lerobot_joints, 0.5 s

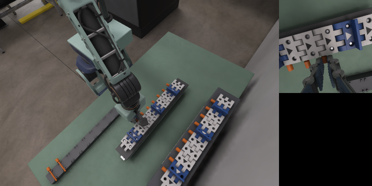R joints 37 29 17 119 -15 34 -11, 412 -166 84, -1 0 -100, 1 -100 0, 10. Torso joints 381. Base. Camera 598 -273 708, -36 30 -88, 74 66 -8
{"j1.pos": 37.3, "j2.pos": 28.8, "j3.pos": 16.5, "j4.pos": 119.1, "j5.pos": -14.7, "j6.pos": 34.3, "j7.pos": -11.1, "grip.pos": 8, "t1.pos": 380.7, "forward.pos": 0.0, "left.pos": 0.0, "turn_left.pos": 0.0}

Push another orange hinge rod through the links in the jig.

{"j1.pos": 37.0, "j2.pos": 28.8, "j3.pos": 16.6, "j4.pos": 119.0, "j5.pos": -14.7, "j6.pos": 33.9, "j7.pos": -10.8, "grip.pos": 21, "t1.pos": 380.6, "forward.pos": -0.2, "left.pos": -0.2, "turn_left.pos": 0.0}
